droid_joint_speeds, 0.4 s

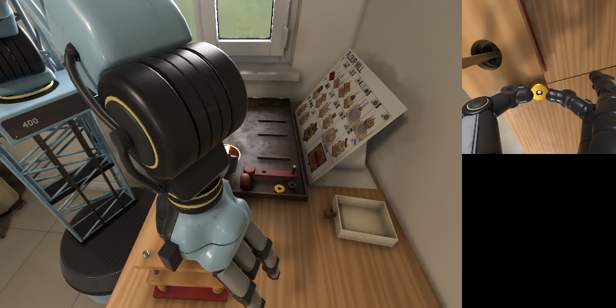R joints 4 40 1 91 -1 49 -13, 787 -42 1001, -1 1 -100, 99 17 0, 18, tips 0 -21 157, 30 95 176, 0 20 159, -30 95 176. Torso joints 555. Camera 912 -141 1364, -46 60 -66, 81 59 -3

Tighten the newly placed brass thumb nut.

[0.00, 0.00, 0.00, 0.00, 0.00, 0.00, 0.00, 0.80, 0.000, -0.027, 0.001, 0.000, 0.033, -0.018, 0.000, 0.020, 0.001, 0.000, 0.032, -0.017, 0.000]
